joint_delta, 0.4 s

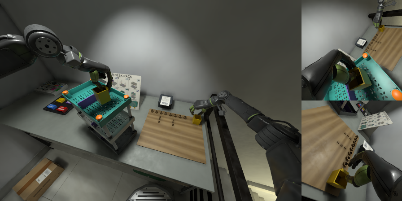R joints 62 44 -68 48 111 -64 -86, 587 -336 105, 12 -3 -99, 28 96 0, 26, tips 15 27 124, 23 67 125, 6 67 125, -10 40 66, -21 39 59. L joints 116 59 -95 107 102 -67 10, 474 200 423, 0 0 -100, -76 65 0, 5, tips 15 -35 124, 23 -54 125, 6 -55 125, -10 -42 56, -22 -42 51. Torso joints 472. Base. Head 0 43. Camera 108 0 686, 73 0 -68, 0 -100 0

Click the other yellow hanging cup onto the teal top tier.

R502496501489500496494499t500500500i500500500m500500500r500500500l500500500 L499497500499499501502495t501485495i498508497m499507497r500500501l500500500 B500500500 E501500
